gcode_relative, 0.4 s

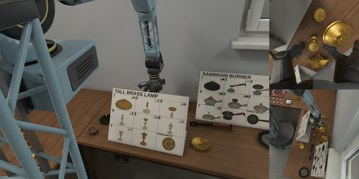R 730 -182 110, 0 0 -100, 89 46 0, 60, tips 0 -43 175, 30 124 157, 0 41 178, -30 124 157. Camera -279 -336 805, 83 23 -50, 22 -97 -7

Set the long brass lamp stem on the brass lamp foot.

G91 G1 X-0.1 Y0.7 Z-23.3 A0.1 B0.4 C8.4 S59.8
